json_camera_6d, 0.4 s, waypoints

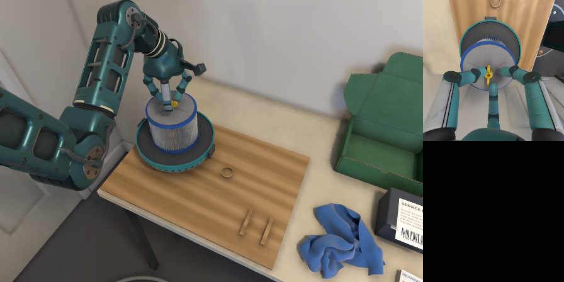R -106 -105 753, 1 63 78, -82 45 -36, 32, tips 0 -24 152, 21 12 153, -21 12 152. Base. Camera 747, -1 -63 -78
{"arm": {"position": [-0.106, -0.105, 0.753], "rotation": [0.579, 0.630, -0.518, -0.816, 0.453, -0.360], "gripper": 0.032, "thumb": [0.000, -0.024, 0.152], "index": [0.021, 0.012, 0.153], "middle": [-0.021, 0.012, 0.152]}, "base": [0.000, 0.000, 0.000]}

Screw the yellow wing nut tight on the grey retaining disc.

{"arm": {"position": [-0.106, -0.095, 0.765], "rotation": [0.575, 0.631, -0.521, -0.818, 0.448, -0.360], "gripper": 0.032, "thumb": [0.000, -0.024, 0.152], "index": [0.021, 0.012, 0.153], "middle": [-0.021, 0.012, 0.152]}, "base": [0.000, 0.000, 0.000]}
